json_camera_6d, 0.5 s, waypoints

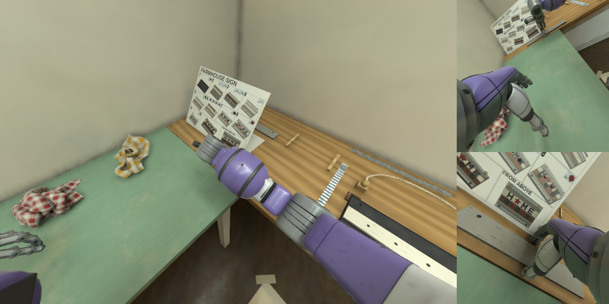R 15 61 643, 1 68 74, 70 -53 48, 65, tips 15 6 124, 24 87 126, 7 87 126, -10 40 66. L -458 248 305, 0 69 73, -50 63 -59, 96, tips 15 12 123, 21 -106 124, 4 -106 125, -13 -107 122. Base. Head 0 47. Camera 501, 0 -69 -73
{"right": {"position": [0.015, 0.061, 0.643], "rotation": [-0.712, -0.512, 0.479, 0.702, -0.530, 0.476], "gripper": 0.065, "thumb": [0.015, 0.006, 0.124], "index": [0.024, 0.087, 0.126], "middle": [0.007, 0.087, 0.126], "ring": [-0.010, 0.040, 0.066]}, "left": {"position": [-0.458, 0.248, 0.305], "rotation": [0.864, 0.366, -0.347, -0.504, 0.628, -0.593], "gripper": 0.096, "thumb": [0.015, 0.012, 0.123], "index": [0.021, -0.106, 0.124], "middle": [0.004, -0.106, 0.125], "ring": [-0.013, -0.107, 0.122]}, "base": [0.000, 0.000, 0.000], "head": [0.000, 0.816]}

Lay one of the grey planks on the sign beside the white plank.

{"right": {"position": [0.015, 0.063, 0.644], "rotation": [-0.712, -0.511, 0.481, 0.702, -0.533, 0.473], "gripper": 0.040, "thumb": [0.015, 0.014, 0.125], "index": [0.024, 0.079, 0.126], "middle": [0.007, 0.077, 0.126], "ring": [-0.010, 0.040, 0.065]}, "left": {"position": [-0.458, 0.248, 0.306], "rotation": [0.867, 0.355, -0.351, -0.499, 0.632, -0.593], "gripper": 0.096, "thumb": [0.015, 0.012, 0.123], "index": [0.021, -0.106, 0.124], "middle": [0.004, -0.106, 0.125], "ring": [-0.013, -0.107, 0.122]}, "base": [0.000, 0.000, 0.000], "head": [0.000, 0.817]}
